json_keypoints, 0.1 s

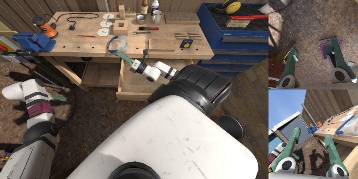R 436 -264 1015, 95 25 20, 31 -57 -76, 75. L 562 212 819, 0 0 -100, 0 -100 0, 100. Camera 96 -43 1382, 32 -30 -90, -69 -73 0
{"right": {"points": [322.1, -294.0, 991.7, 421.4, -237.0, 1051.4, 450.6, -291.8, 979.1]}, "left": {"points": [561.7, 211.7, 939.1, 561.8, 151.8, 819.1, 561.7, 271.8, 819.1]}}

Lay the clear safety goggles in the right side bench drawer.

{"right": {"points": [359.5, -297.5, 1014.5, 464.0, -233.5, 1058.3, 485.9, -297.8, 983.3]}, "left": {"points": [561.7, 212.0, 939.1, 561.7, 152.1, 819.1, 561.6, 272.1, 819.1]}}
